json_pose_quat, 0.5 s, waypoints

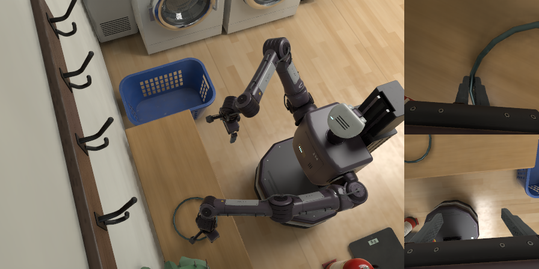R 428 -226 324, 0 0 -100, 0 -100 0, 110. L 647 137 41, -2 13 -99, 31 -94 -13, 9. Camera 769 332 1697, -15 -38 -91, -94 35 1
{"right": {"position": [0.428, -0.226, 0.324], "rotation": [0.000, -1.000, 0.000, 0.001], "gripper": 0.110}, "left": {"position": [0.647, 0.137, 0.041], "rotation": [0.066, -0.985, -0.159, 0.002], "gripper": 0.009}}

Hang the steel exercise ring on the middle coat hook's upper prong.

{"right": {"rotation": [0.000, -1.000, 0.000, 0.000]}, "left": {"position": [0.640, 0.123, 0.112], "rotation": [0.216, -0.969, 0.086, -0.079], "gripper": 0.000}}
